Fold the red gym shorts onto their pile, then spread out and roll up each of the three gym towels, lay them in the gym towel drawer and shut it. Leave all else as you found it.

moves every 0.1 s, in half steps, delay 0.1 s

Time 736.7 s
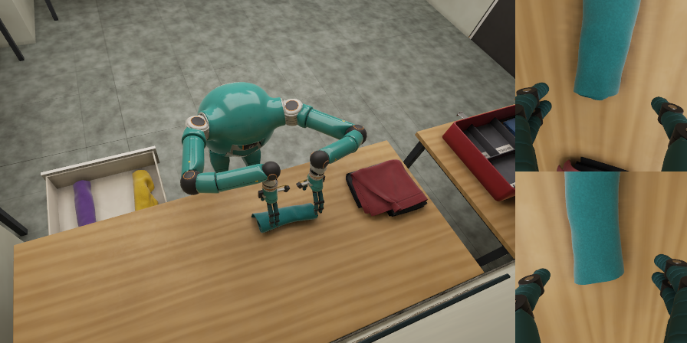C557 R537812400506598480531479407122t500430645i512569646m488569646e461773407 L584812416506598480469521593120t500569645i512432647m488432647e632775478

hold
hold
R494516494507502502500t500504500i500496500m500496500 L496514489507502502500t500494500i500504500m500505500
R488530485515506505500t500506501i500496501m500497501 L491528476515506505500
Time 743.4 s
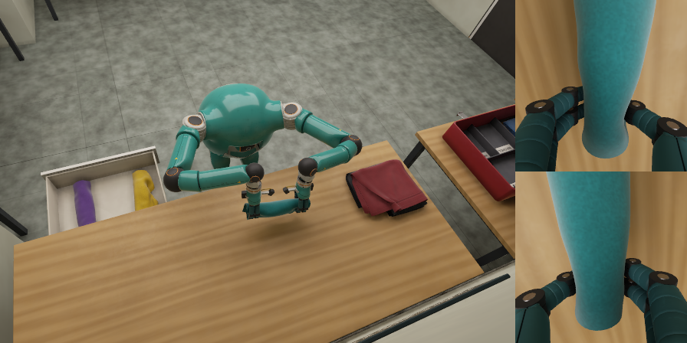C557 R518812397503598481516481403024t500474646i512516647m488516647e445772409 L567811406502598481485519597024t500525646i512484647m488483647e624775463

B509493451
B511492445
B512492440
B512491435
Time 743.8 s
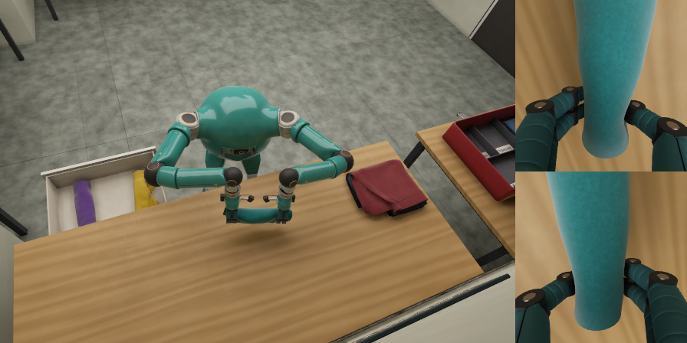C557 R495812391500598480501480402024t500474646i512516647m488516647e427772414 L546811392500598481500519598024t500525646i512484647m488484647e611775441

B513490430
B514489426
B514489423
B515489420
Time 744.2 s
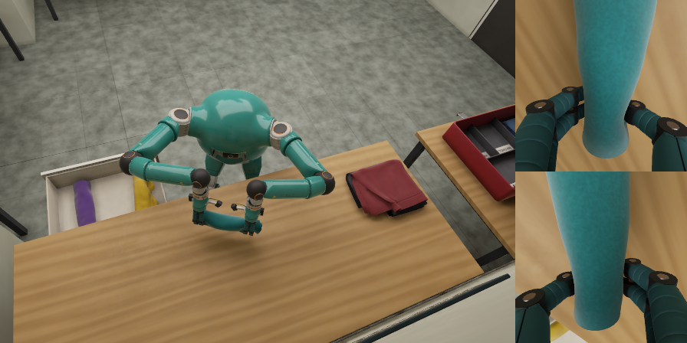C557 R463812389496598481480481404024t500474646i512516647m488516647e402772425 L513811379496598481521519596024t500525646i512484647m488484647e588775414

B515488418
B516488417
B516488416
B516488417
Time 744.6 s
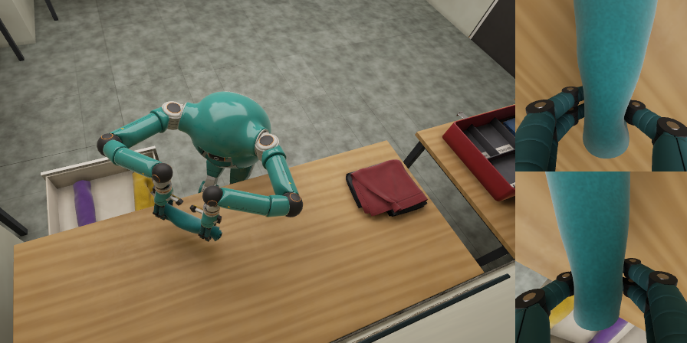C557 R426812395491598482457481412024t500474646i512516647m488516647e376772445 L472811374491598483544519588024t500525646i512484647m488484647e554775389

B515488417
B515488418
B515488420
B514489423
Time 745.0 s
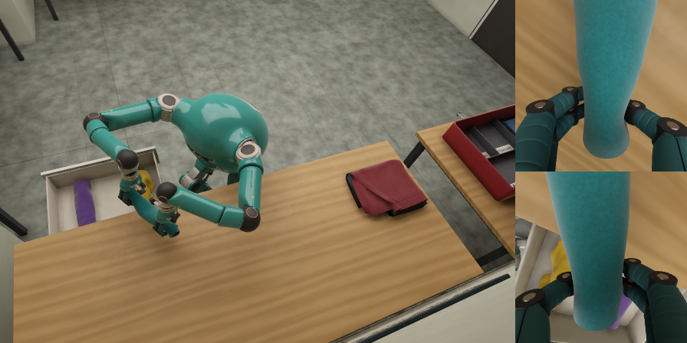C557 R392812411487598485436481425024t500474646i512516647m488516647e356772472 L431811378487598486564519574024t500525646i512484647m488484647e513775373

B514490426
B513490430
B513491434
B511491439
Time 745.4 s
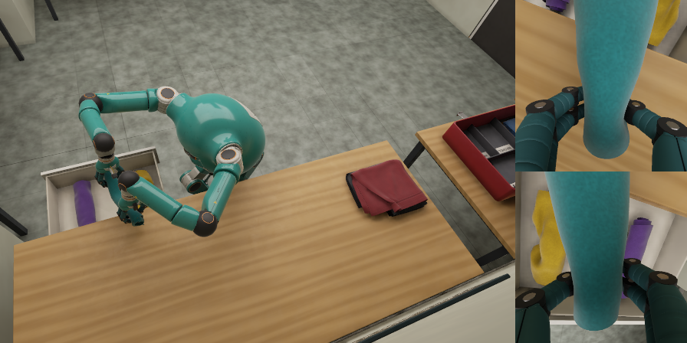C557 R366812431484598488422481441024t500474646i512516647m488516647e343772499 L397811391484598489579519558024t500525646i512485647m488484647e475775367

B510492444
B509493451
B509494457
B508495463
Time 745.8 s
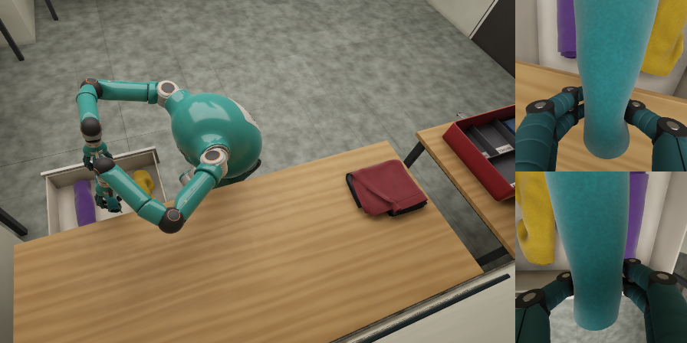C557 R350812449483598491413481455024t500474646i512516647m488516647e339772522 L374811405483598492587519545024t500525646i512485647m488484647e446775369

B506496470
B504497477
B503498484
B501499491
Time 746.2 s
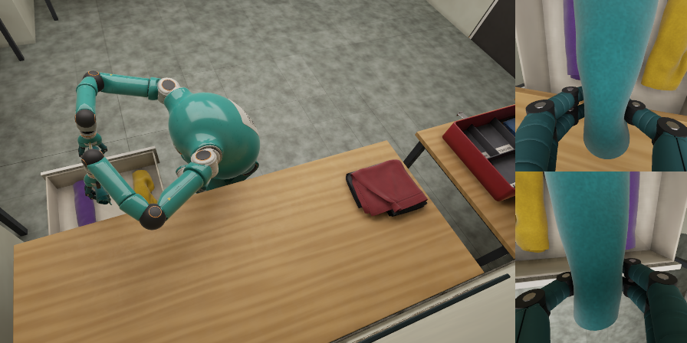C557 R343812460482598492409481462024t500474646i512516647m488516647e338772534 L362811413482598493591519537024t500525646i512485647m488484647e429775372

hold
hold
hold
hold
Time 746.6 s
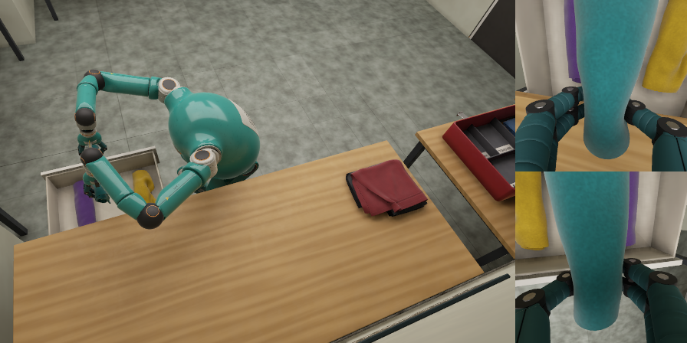C557 R342812461482598493409481463024t500474646i512516647m488516647e338772536 L362811414482598493591519536024t500525646i512485647m488484647e427775372

hold
hold
R500518500501500497500 L499518498501500497500
R501536497 L499536496
R501546496501502497500 L498546494501502496500
